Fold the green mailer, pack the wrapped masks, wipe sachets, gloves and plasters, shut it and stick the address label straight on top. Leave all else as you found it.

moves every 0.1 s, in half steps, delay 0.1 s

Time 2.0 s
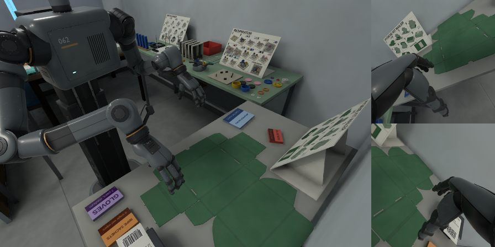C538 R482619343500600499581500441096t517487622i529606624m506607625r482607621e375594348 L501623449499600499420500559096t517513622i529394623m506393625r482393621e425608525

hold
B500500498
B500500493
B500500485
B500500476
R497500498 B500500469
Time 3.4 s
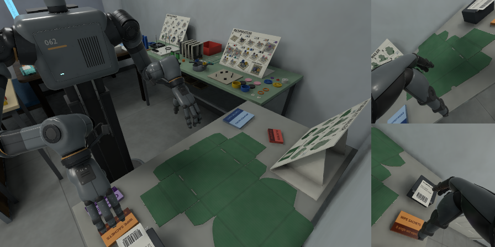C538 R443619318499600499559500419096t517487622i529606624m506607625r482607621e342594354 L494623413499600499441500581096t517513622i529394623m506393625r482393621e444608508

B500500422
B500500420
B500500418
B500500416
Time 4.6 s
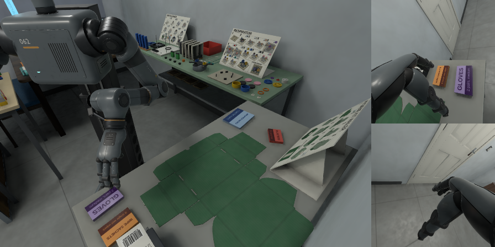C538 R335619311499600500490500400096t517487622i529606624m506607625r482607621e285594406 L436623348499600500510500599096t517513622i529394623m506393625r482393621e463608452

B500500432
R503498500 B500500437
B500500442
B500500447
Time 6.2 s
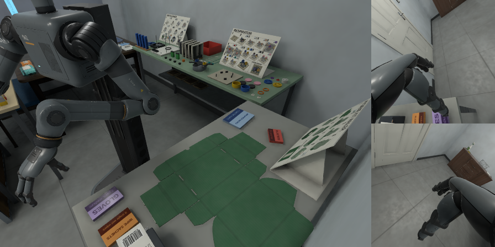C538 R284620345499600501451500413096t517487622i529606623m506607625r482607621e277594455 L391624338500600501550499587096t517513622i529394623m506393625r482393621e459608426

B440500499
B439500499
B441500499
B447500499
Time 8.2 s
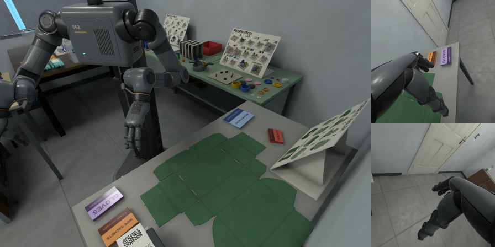C538 R350619362499600500481500402096t517487622i529606623m506607625r482607621e308594461 L453623390499600500520500598096t517513622i529394623m506393625r482393621e488608491

B500500582
R502500501 B500500584
B500500584
B500500584
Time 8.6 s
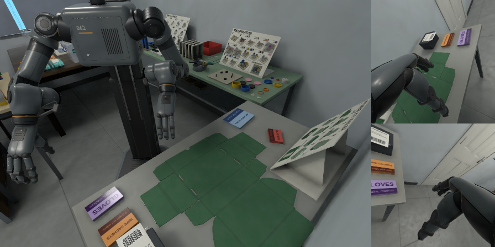C538 R385619353499600500505500400096t517487622i529606623m506607625r482607621e321594438 L479623404499600500495500600096t517513622i529394623m506393625r482393621e488608511

B500500583
B500500582
B500500579
B500500576
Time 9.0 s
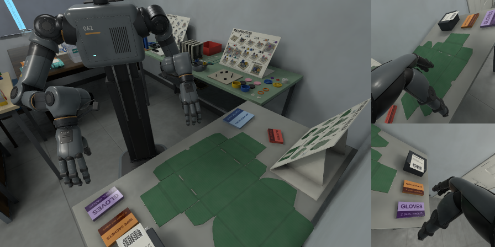C538 R422619352499600499529500404096t517487622i529606623m506607625r482607621e339595419 L501623425499600500471500596096t517513622i529394623m506393625r482393621e483608531

B500500571
B500500566
B500500560
R498500499 B500500555
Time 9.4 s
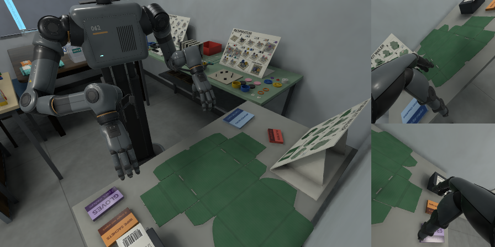C538 R454619358499600499549500413096t517487622i529606623m506607625r482607621e359595406 L515623447499600499451500587096t517513622i529394623m506393625r482393621e475608547

B500500548
B500500540
R498500499 B500500532
B500500524
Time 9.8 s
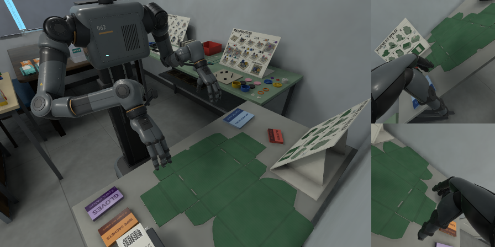C538 R475619367499600499562500421096t517487622i529606623m506607625r482607621e373594400 L522623463499600499439500579096t517513622i529394623m506393625r482393621e468608556

R497500498 L500500497e508498503 B500500516
R496500499 L498500496e509498504 B500500507
hold
hold
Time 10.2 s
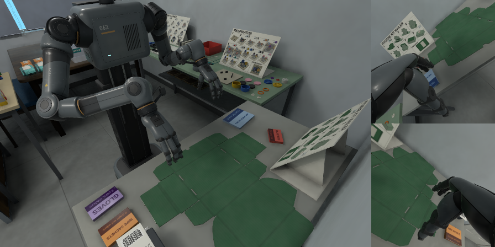C538 R482619370499600499566500425096t517487622i529606623m506607625r482607621e378595398 L524623469499600499434500576096t517513622i529394623m506393625r482393621e466608560

L500498500
hold
hold
hold
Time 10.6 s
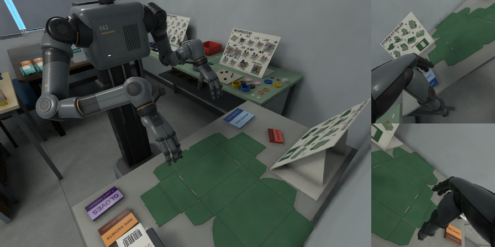C538 R481619370500600499566500425096t517487622i529606623m506607625r482607621e378595398 L524623469499600499435500576096t517513622i529394623m506393625r482393621e466608560

R500506500 L500506500
R500518500e500518500 L500518500e500518500
R500532500e500536500 L500534500e500536500
R500546500e500544500 L500546500e499544502
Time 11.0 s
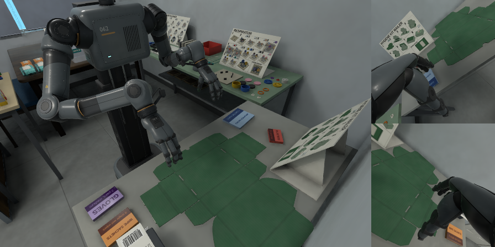C538 R481622370499600499566500425096t517487622i529606623m506607625r482607621e378596398 L524626469499600499435500576096t517513622i529394623m506393625r482393621e466609560

R500552500e499544502 L500550500e496542502
R500550500e499544502 L500548500e496542502
R500544500e499542502 L500544500e497542500
R500538500e500540500 L500538500e500540500
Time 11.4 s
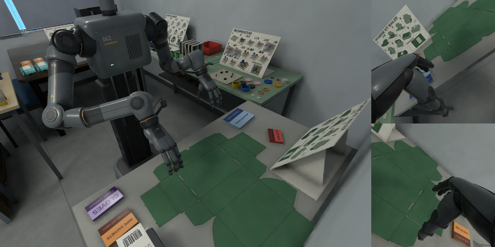C538 R481633370499600499566500425096t517487622i529606623m506607625r482607621e378606399 L524637469499600499435500576096t517513622i529394623m506393625r482393621e465619560

R500536500e500540500 L500538500e502540501
R500538500e500540500 L500538500e502540501
R500538500e500540500 L500538500e501542498
R500528500e502538497 L500528500e505542496
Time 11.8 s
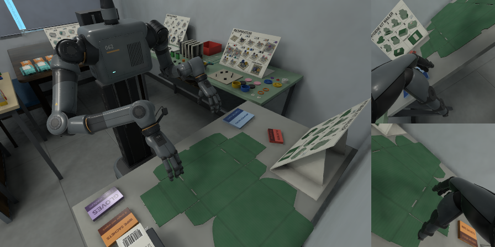C538 R481642370500600499566500425096t517487622i529606623m506607625r482607621e378614399 L524645469499600499435500576096t517513622i529394623m506393625r482393621e466627560

R500512500e502522497 L498512499e505526496
hold
hold
hold
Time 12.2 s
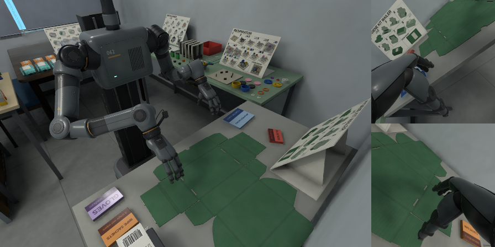C538 R481644370500600499566500425096t517487622i529606623m506607625r482607621e378619398 L524648469499600499435500576096t517513622i529394623m506393625r482393621e466633559

hold
R495492455505502503500t500502501i500498501m500498500r500498500 L530496468502500501500t500498501i500502501m500502500r500502500
R489482411510504507500t500504501i500496501m500495500r500495500 L559488434503502502500t500493502i499507501m500508500r501508500
R490474390511506508500i500496501m500495500 L573484414505502503500t500491501i499510501m500507500
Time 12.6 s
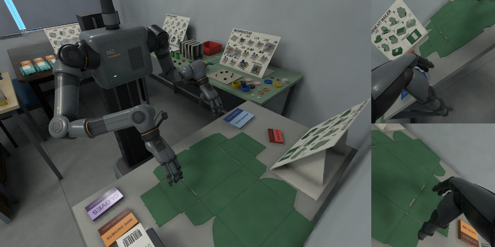C538 R481643367498600500565501424096t517488622i529606624m506606625r482606621e379618397 L526648467499600500435500576096t517512622i529394624m506393625r482394621e469634557

R490474393510506510500t500504501m500499500r500497500 L571484413505502503500t500489503i500506502m500505501r501506500
R491480405507504507500t500502501i500499500m500498500 L568482418505502503500t500498500i500501500m500502500r500501500
R494496422507504505500i500499500r500499500 L567480423503502502500t500499500m500501500r500504500
R504530446 L567482420503502502500t500485501i499509500m500504500
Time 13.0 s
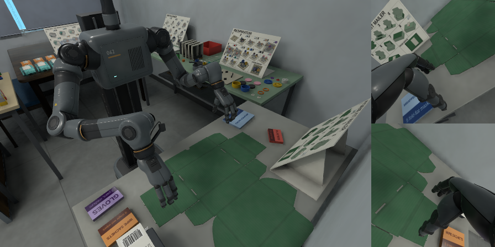C538 R478639343492599509562512422092t517493624i529601625m506602625r483601621e384610391 L543644446495600504436494577085t517504624i528403626m506401625r483401621e490635536

R513554468 L565484419503502502500t501470500i499514500m500508500
R511544488 L565484419503502502500t501465498i499518500m500510500
L567484420502502504500t500513498i501490498m500500499
R499500502 L569484424502502501500t499514499i500498498m500507500r501511500
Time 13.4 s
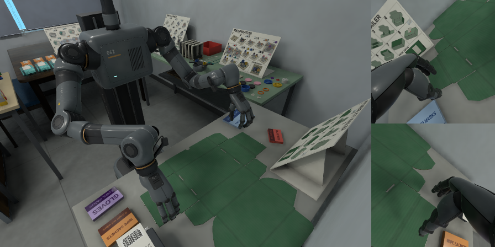C538 R480646337491599511561514422091t517493624i529601625m506601625r483601621e389609390 L557640428492599508438489577041t518473625i527420627m506410625r483405621e504628517

L568486425502502501500t499520499i501493498m500501500r501506500
L559502431502502501500t500512499i501494499m500496500r500498500
L548520439
L536544452t500506499
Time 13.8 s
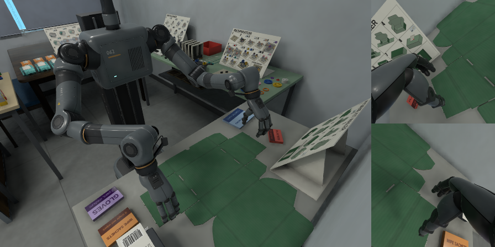C538 R480646337491599510561513422091t517493624i529601625m506601625r483601621e389609391 L570639413490599511439485578073t517498624i528408625m506408625r483408621e513616500

L526556467i500499500r500498500
L513542485
L503518495
hold
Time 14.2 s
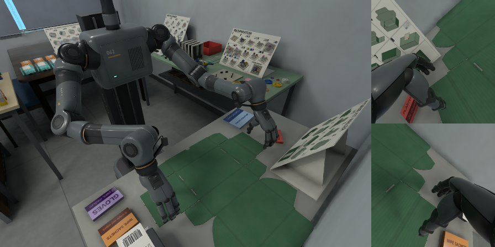C538 R480646337491599510561513422091t517493624i529601625m506601625r483601621e389609391 L575647407490599510439486578080t517501623i528405625m506405625r483405621e514611493

L499502502500500500500
hold
hold
hold
L500500500e517492514
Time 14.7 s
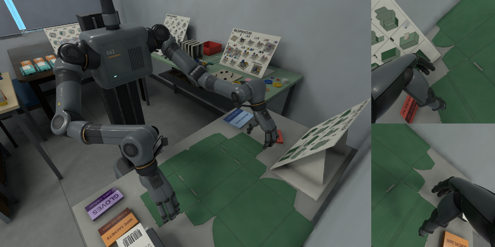C538 R480646337491599510561513422091t517493624i529601625m506601625r483601621e389609390 L575647407490599510439486578080t517501623i528405625m506405625r483405621e514611493

Le531480529
Le536472533
Le535468530
Le534464529
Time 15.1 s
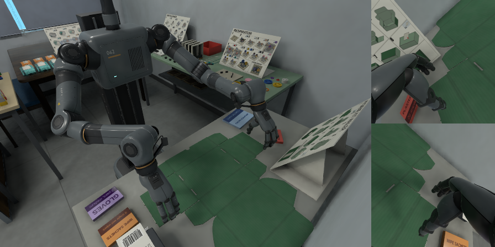C538 R480646337492599510561513422091t517493624i529601625m506601625r483601621e389609390 L575647407491599510439486578080t517501623i528405625m506405625r483405621e519608497

Le533460526
Le529458521
Le520470514
hold
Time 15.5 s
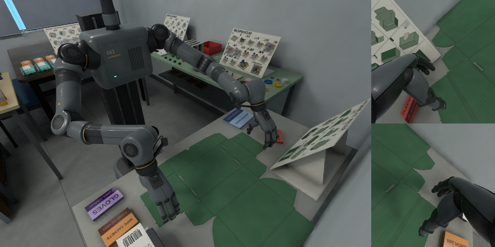C538 R480646337491599510561513422091t517493624i529601625m506601625r483601621e389609391 L575647407491599510439486578080t517501623i528405625m506405625r483405621e526599503

hold
hold
hold
R500518500 L495516497
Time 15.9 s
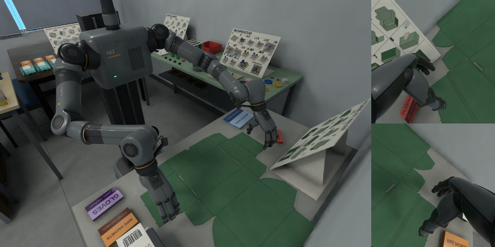C538 R480646337491599510561513422091t517493624i529601625m506601625r483601621e389609390 L575647407491599510439486578080t517501623i528405625m506405625r483405621e527598503

R501536498 L490534493
R501544498 L486542488
R502540497 L488540489
R500530500 L492532494
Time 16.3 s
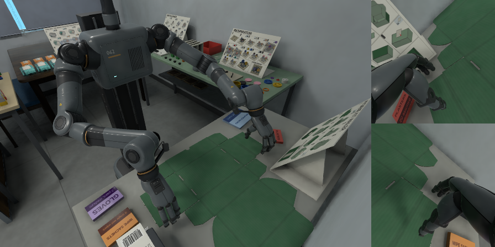C538 R480654337491599510561513422091t517493624i529601625m506601625r483601621e389611392 L573654405490599510439486578080t517501623i528405625m506405625r483405621e525600502

R498520503 L496520502
R497514505 L498512503
R497512505 L496510502
R494506508 L487508501
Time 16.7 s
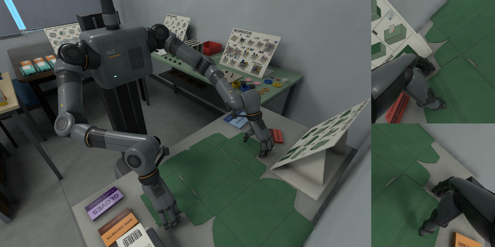C538 R480658337491599510561513422091t517493624i529601625m506601624r483601621e389612393 L572659405490599510439486578080t517501623i528405625m506405625r483405621e524602501

R490506510 L478504499
R486506502 L478504497
R478506497 L478504497
R464506513e461506499 L464506516
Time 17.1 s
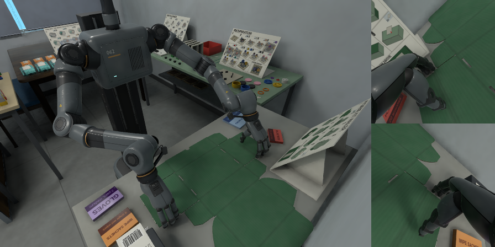C538 R478658338492599509561512422092t517493624i529601625m506602624r483601621e387613393 L568659405491599510439487578080t517501623i528405625m506405624r483405621e524603503

R451508534502498504500e442512506 L448506539
R449506545m500498501e441514510 L447504551502498501500e504514567
R453506543503498502500m500497501 L454504548i500502500e503508558
R459504537m500496501 L457504543503498502500e500506552
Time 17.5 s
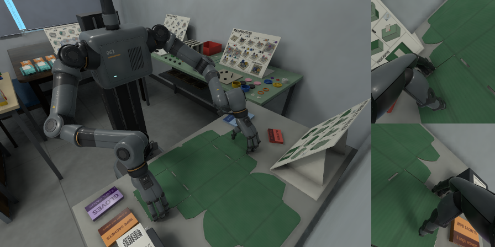C538 R469658345492599508562512423092t517493624i529601624m506602624r483601621e377616395 L559659412492599509438488578080t517501623i528404625m506405624r483405621e524606513

R459504534503498502500 L457504540
R460504536i500498501 L456504542502498501500m500501500
R460504536503498502500 L454504544
R464504533 L458502542502498504500m500502501
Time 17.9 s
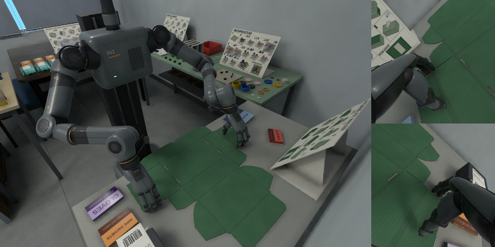C538 R461658352492599509563512423091t517493624i529601625m506601625r483601621e366618398 L549659421492599509437488577080t517501623i528405625m506405624r483405621e524608524

R465506532503498502500i500499500 L461502538
R466506527 L463502535502498501500
R464506526 L464504533
R466506527503498502500 L467504533
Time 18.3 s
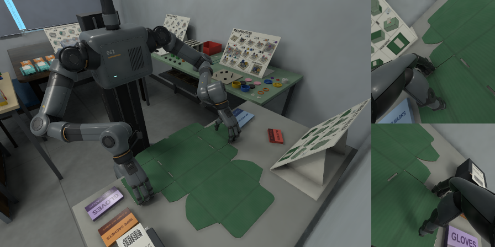C538 R454658358492599509564512424091t517493624i528600625m506600625r483601621e358618401 L542659428491599509436488576079t517501623i528405625m506406625r483405621e522609534

R468504528 L467504533503498502500
R470506528 L468504531i500502500m500500499
R474502523 L472502529
R489480509 L494482518
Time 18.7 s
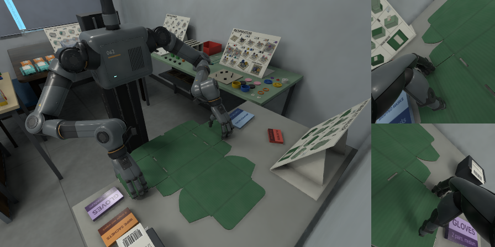C538 R448658363492599509565512425091t517493624i529601625m506601625r483601621e351618405 L535659435491599509435487575079t517501623i528406625m506405625r483405621e520609540

R505460493502498501500m500499500 L517462504e515476503
R510466490m500501500 L520466497i500499500m500499500
hold
L500498500
